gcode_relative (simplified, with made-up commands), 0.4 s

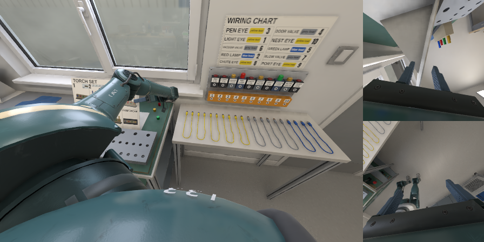R 380 -336 499, 0 0 -100, 0 -100 0, 110. L 406 610 186, -60 77 -22, -74 -44 51, 44. Base. Head 38 44. Camera 94 50 591, 57 44 -70, 61 -79 0

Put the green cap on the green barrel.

T2 G91 G1 X-0.7 Y0.4 Z0.0 A0.0 B0.0 C0.0 S0.0
